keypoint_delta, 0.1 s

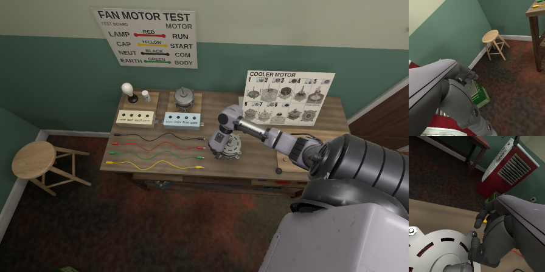R 75 876 326, -1 100 1, -55 0 -83, 7, tips 16 30 109, 22 62 110, 5 44 74, -11 40 66, -27 38 60. L -314 756 -351, 0 100 0, 91 0 -42, 96, tips 15 12 123, 26 -105 124, 5 -106 125, -16 -106 122, -40 -102 103. Base. Head -57 65. Camera 953, 0 91 42, 100 0 0

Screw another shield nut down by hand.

R499501498490500507515500489t500500500i500499500m500500500r500500500l500500499 L500500499500500501500500501t500500500i500500500m500500500 B500500500
